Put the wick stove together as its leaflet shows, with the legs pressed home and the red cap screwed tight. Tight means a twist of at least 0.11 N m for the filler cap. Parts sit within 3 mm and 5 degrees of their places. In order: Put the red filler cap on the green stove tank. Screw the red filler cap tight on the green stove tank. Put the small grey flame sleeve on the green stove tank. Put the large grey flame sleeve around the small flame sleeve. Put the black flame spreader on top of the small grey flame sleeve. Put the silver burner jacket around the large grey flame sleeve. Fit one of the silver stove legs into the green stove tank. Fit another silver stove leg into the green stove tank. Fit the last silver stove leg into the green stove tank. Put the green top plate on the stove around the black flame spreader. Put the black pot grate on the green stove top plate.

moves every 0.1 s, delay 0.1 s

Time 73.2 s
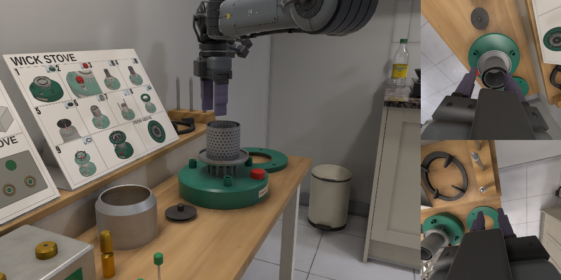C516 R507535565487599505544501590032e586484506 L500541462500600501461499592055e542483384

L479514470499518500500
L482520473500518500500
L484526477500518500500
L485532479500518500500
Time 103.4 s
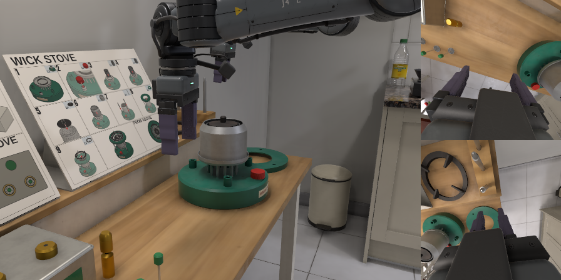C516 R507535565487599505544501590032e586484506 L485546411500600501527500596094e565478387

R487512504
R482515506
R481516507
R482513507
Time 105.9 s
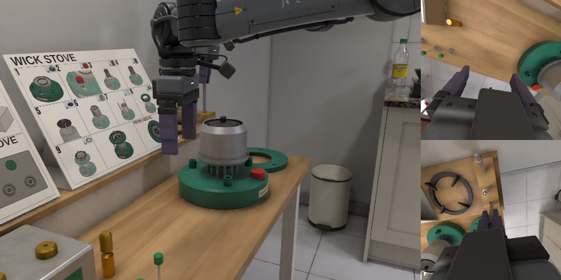C516 R493535570487599506544500590011e575481515 L485546411500600500527500596094e565478387

hold
hold
hold
R502497489500501500500
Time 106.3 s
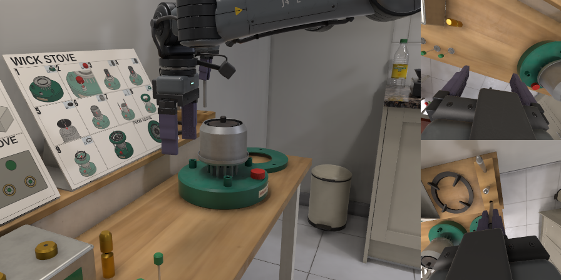C516 R494533570487599506544500590011e575481515 L485546411500600500527500596094e565478387

R506495476500503500500
R510494464499505500500
R511492457499506500500
R511491453500507500500
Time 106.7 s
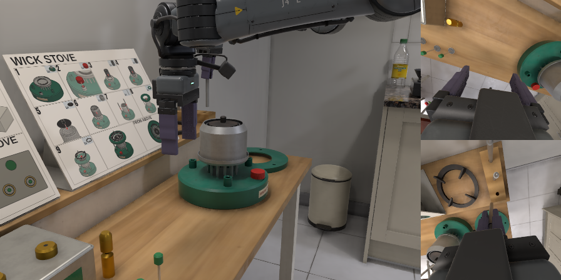C516 R496530559487599507549500587011e580482511 L485546411500600500527500596094e565478387

R512491451500507500500
R512491451500507500500
R512491451499507500500
R513491452499507500500
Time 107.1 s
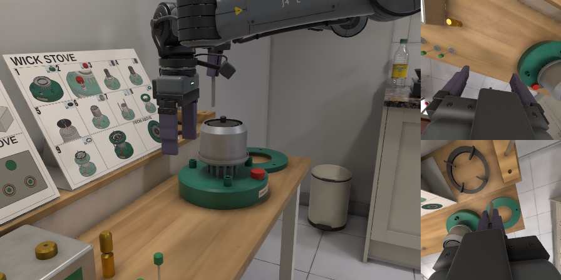C516 R501527539488599508557500582011e593484508 L485546411500600500527500596094e565478387

R513491451500506500500
R512491452500506499500
R511491453499507499500
R510491453499507500500
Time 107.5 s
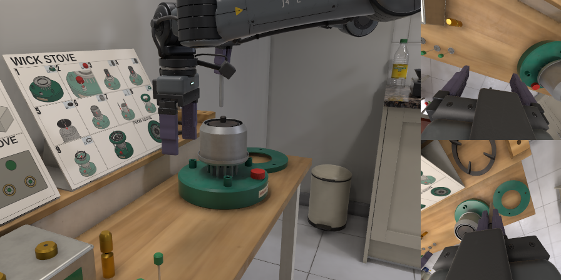C516 R507523517489599510565500576011e602483514 L485546411500600500527500596094e565478387

R510491452500507500500
R511490452500507500500
R510490452499507500500
R509492450499507500500
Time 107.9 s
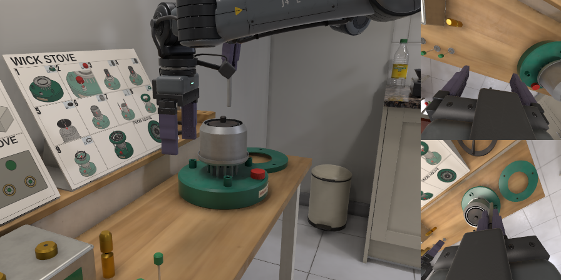C516 R512519496490599511573500568011e599482522 L485546411500600500527500596094e565478387

R506493450500507500500
R501497450500507499500
R496502450500507500500
R491508453500507500500
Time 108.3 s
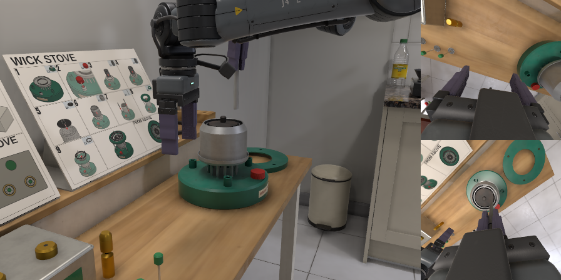C516 R514516471492599511581500559011e589482521 L485546411500600500527500596094e565478386

R489513458499506500500
R490517468499504500500
R493519479500503500500
R496522488
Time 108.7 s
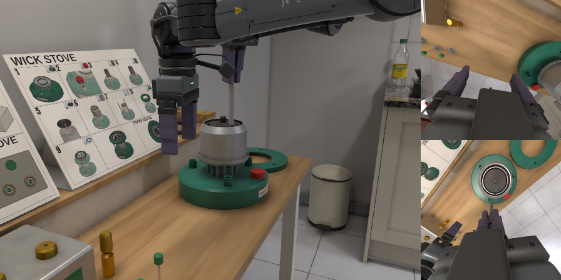C516 R510523454493599512585500552011e578482511 L485546411500600500527500596094e565478386

R497524492
R499524497
R499524499
R499525500
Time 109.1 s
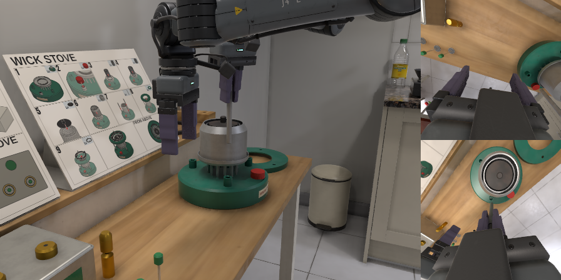C516 R509533451493599512586500551011e578482507 L485546411500600500527500596094e565478386

R500525500
R500524500
R500522500
R500517500
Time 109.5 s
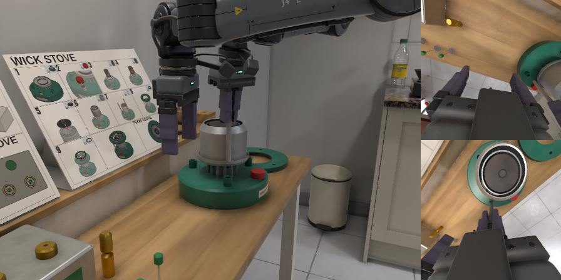C516 R509543451493599512586500551011e580483504 L485546411500600500527500596094e565478387

R500512500
R500506500500501500500
R500501500
hold
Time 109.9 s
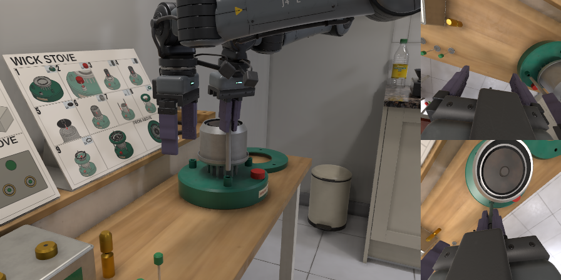C516 R509549451493599512586500551011e581483503 L485546411500600500527500596094e565478386

hold
R500505500
R499509500
R499509500
R500508500
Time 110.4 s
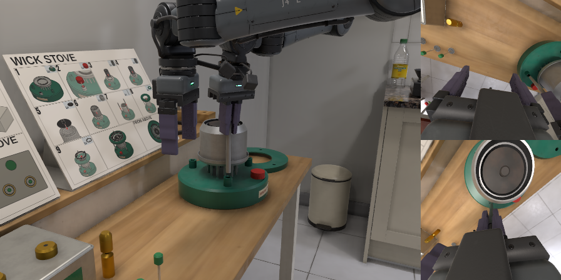C516 R509551451493599512586500551011e581483502 L485546411500600500527500596094e565478387

R500508500
R500508500
R500510501
R500511501
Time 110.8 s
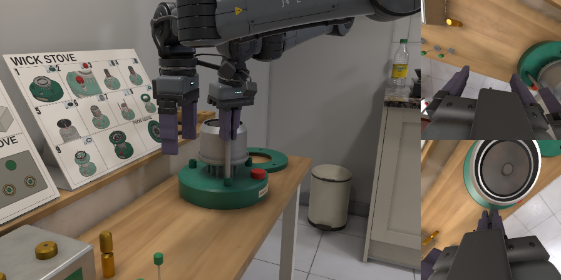C516 R509555451493599512586500551011e581483501 L485546411500600500527500596094e565478386

R500511501
R500510501
R500506501
hold
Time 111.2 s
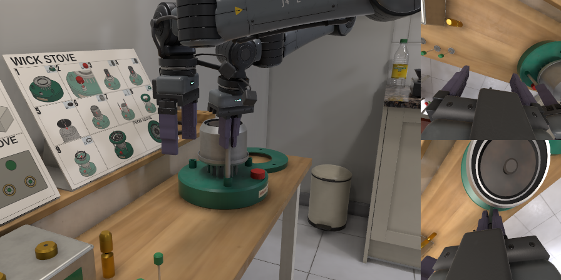C516 R509559451493599512586500551011e581483500 L485546411500600500527500596094e565478386

hold
R500504501
R499503501
R499501501
R499500501
R499499501
hold
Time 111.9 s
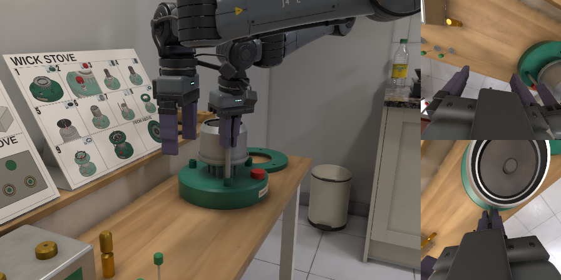C516 R509559451493599512586500551011e581483500 L485546411500600500527500596094e565478387

hold
hold
R499499501500500500515
R499499501500500500510
hold
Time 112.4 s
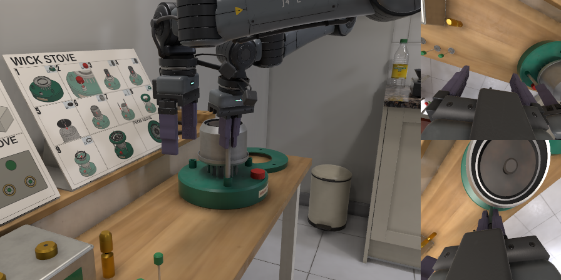C516 R509559451493599512586500551011e581483500 L485546411500600500527500596094e565478387

hold
hold
hold
R500499500
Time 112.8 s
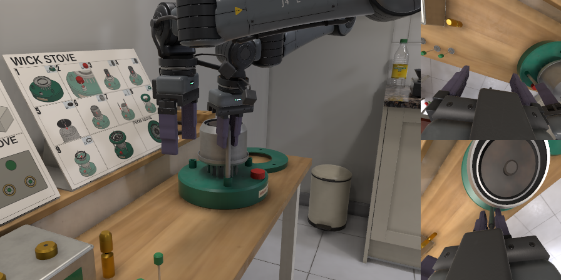C516 R509558451493599512586500551021e581483500 L485546411500600500527500596094e565478387

R500489500
R500477500
R500466503500499500500
R499461510500498500511
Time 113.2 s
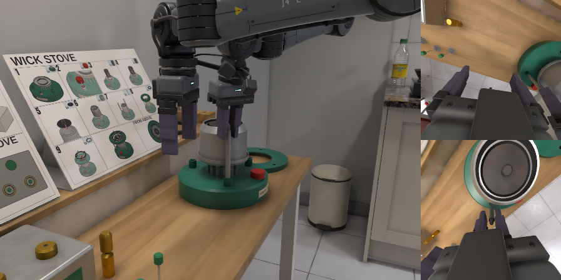C516 R509551451493599512586500551021e581483502 L485546411500600500527500596094e565478387

R497469525500497500500
R495481540501495500500
R494490548501493500500
R493495550500493500500
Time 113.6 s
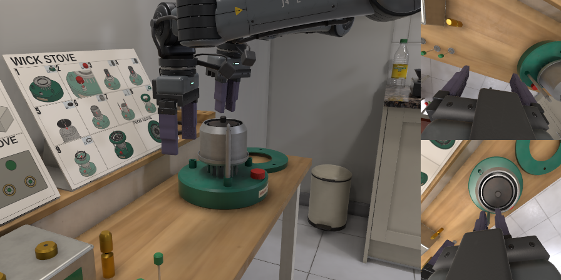C516 R508540462492599512583501555021e584483510 L485546411500600500527500596094e565478387

R494498549500493500500
R494499549500493500500
R494498549500493500500
R494498549501493500500
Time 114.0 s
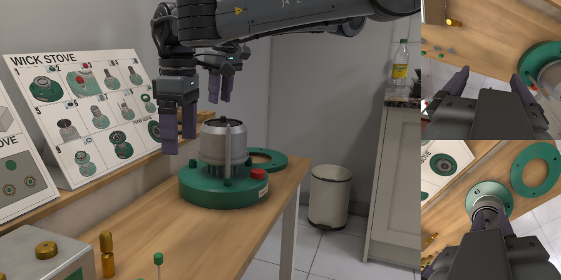C516 R504538486490599510576501565032e593483514 L485546411500600500527500596094e565478387

R493498549501493500500
R493497549500493500500
R493498548500493500500
R493499549501494500500
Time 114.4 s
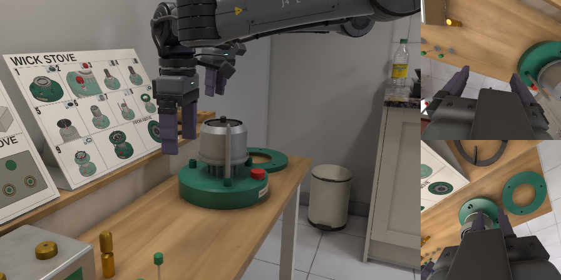C516 R502537508489599509568501573032e598484511 L485546411500600500527500596094e565478387

R494498549501494500500
R494498549500493500500
R494499549500493500500
R494498549501493500500
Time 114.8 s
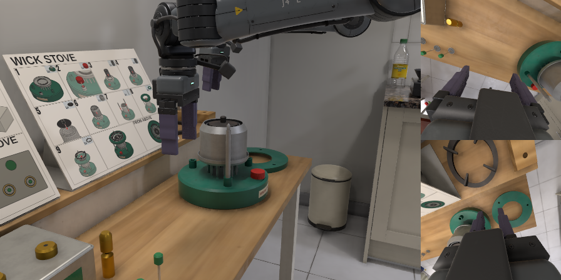C516 R499536530489599507560501580032e594484507 L485546411500600500527500596094e565478386

R494498549501493500500
R494498549500493500500
R494498549500493500500
R494498547501494500500
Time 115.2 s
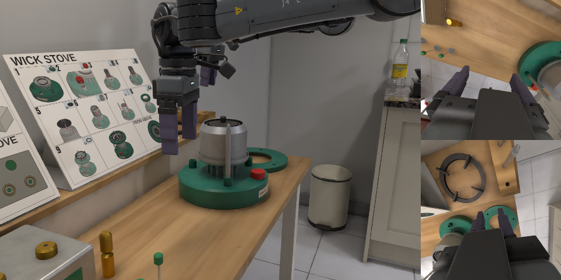C516 R496536552488599506551501586032e585483508 L485546411500600500527500596094e565478386

R495498538501495500500
R496498528500496501500
R498499519
R499499512501499500500
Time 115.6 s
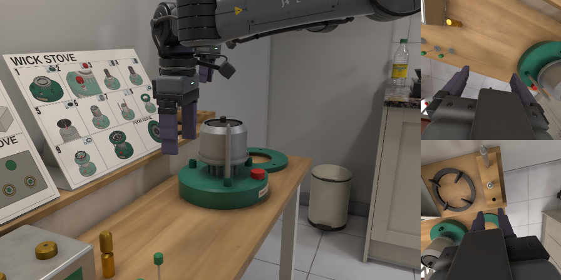C516 R494535568487599505544501590032e577481514 L485546411500600500527500596094e565478386

R500500506
hold
hold
hold
R495505503
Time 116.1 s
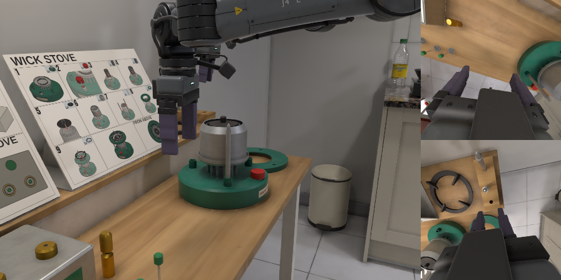C516 R494535570487599506544500590032e576481516 L485546411500600500527500596094e565478387

R488511506
R483514508
R482515508
R483513507
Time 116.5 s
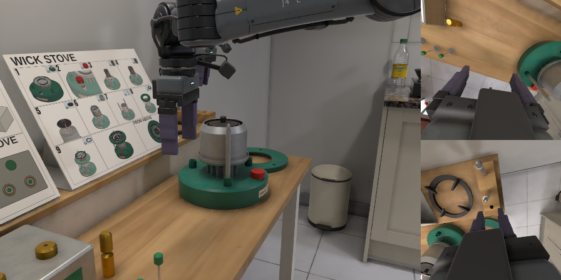C516 R490539572487599506544500590032e572479520 L485546411500600500527500596094e565478386

R485509507
R486506506
R488504506
R494502503
